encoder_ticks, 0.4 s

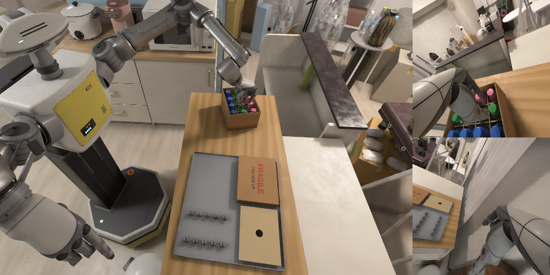R joints 83 107 -47 110 -84 86 -140, 474 -407 430, 0 0 -100, 98 -20 0, 71, tips 9 -10 133, 17 108 136, 6 47 81, -11 43 72. L joints 102 70 -109 91 -108 66 -89, 678 374 168, 0 -1 -100, -73 -68 0, 17, tips 15 -27 134, 16 -74 135, 7 -47 80, -11 -43 71. Torso joints 734. Base. Camera 737 -447 900, -19 59 -78, 95 30 0
2987,3261,1508,3303,1087,3028,455,71,9,-10,133,17,108,136,6,47,81,-11,43,72,3205,2848,809,3087,818,2796,1036,17,15,-27,134,16,-74,135,7,-47,80,-11,-43,71,734,0,0,2048

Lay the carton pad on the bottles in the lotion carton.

2989,3257,1510,3303,1085,3033,459,72,9,-10,133,17,112,134,6,47,81,-11,43,72,3203,2848,809,3084,819,2794,1033,17,15,-28,134,16,-74,135,7,-47,80,-11,-43,71,735,1,2,2056
